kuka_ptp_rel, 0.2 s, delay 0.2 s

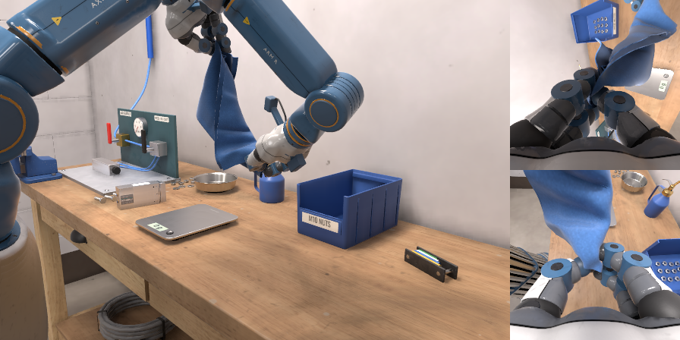R joints 40 31 -45 98 64 86 -62, 299 -527 217, 65 49 -57, 62 -79 3, 0, tips 0 -8 112, 16 8 114, -16 8 114. L joints -56 60 22 52 -47 53 33, 372 -429 434, 43 -51 -74, -47 57 -67, 0, tips 0 2 114, 21 -4 117, -22 0 115. Torso joints 288. Camera -481 -541 385, 97 4 -23, 4 -100 0

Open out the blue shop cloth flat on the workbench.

R: PTP_REL {A1 0.52, A2 0.64, A3 0.23, A4 -0.46, A5 0.23, A6 0.12, A7 -0.26}
L: PTP_REL {A1 0.06, A2 0.04, A3 0.02, A4 -0.06, A5 0.03, A6 0.00, A7 -0.07}
L: GRIP(0.2)
